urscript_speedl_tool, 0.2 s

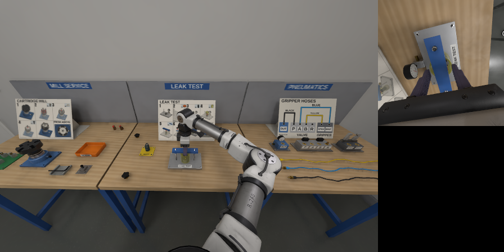R -21 527 525, -1 100 1, -2 1 -100, 50. Base. Head 0 34. Camera 620, 0 57 82, 100 0 0

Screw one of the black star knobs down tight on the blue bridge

speedl(in_tool([0.000, 0.000, -0.019, 0.00, 0.00, 0.00]), a=5)
rq_move(140)
set_base([0.000, 0.000, 0.00])
set_head([0.00, 0.00])
